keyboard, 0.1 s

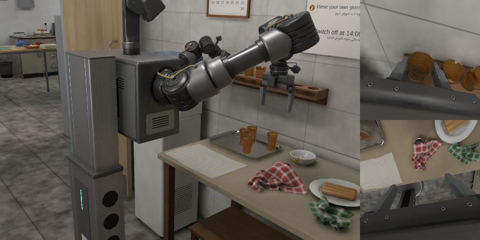R 369 352 1298, 0 100 0, 64 0 -77, 110. L 283 302 2005, 66 53 54, 63 0 -78, 53. Base. Camera 689, 1 31 95, 100 -2 0

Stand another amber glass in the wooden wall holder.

L> f1 x3
